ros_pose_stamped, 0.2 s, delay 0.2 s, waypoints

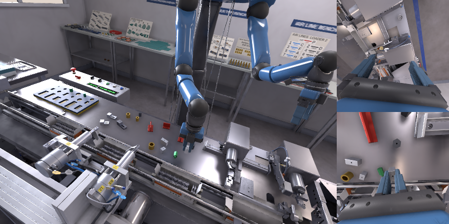R 587 -260 967, 0 0 -100, 45 89 0, 16. L 661 161 1185, 21 -2 -98, -38 92 -10, 94. Base. Camera 1059 -518 1523, -78 23 -58, 20 97 12
right_pose: {position: {x: 0.5866, y: -0.2597, z: 0.9672}, orientation: {x: -0.234, y: -0.972, z: 0.000, w: 0.001}}
right_gripper: {position: 0.0157}
left_pose: {position: {x: 0.6615, y: 0.1606, z: 1.1850}, orientation: {x: -0.199, y: 0.974, z: -0.030, w: 0.101}}
left_gripper: {position: 0.0940}
base: {forward: 0.0000, left: 0.0000, turn_left: 0.000}

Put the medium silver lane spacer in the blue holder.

right_pose: {position: {x: 0.5539, y: -0.2984, z: 0.9732}, orientation: {x: -0.234, y: -0.972, z: 0.000, w: 0.001}}
right_gripper: {position: 0.0004}
left_pose: {position: {x: 0.6607, y: 0.1607, z: 1.1857}, orientation: {x: -0.198, y: 0.974, z: -0.033, w: 0.107}}
base: {forward: 0.0001, left: -0.0002, turn_left: 0.001}
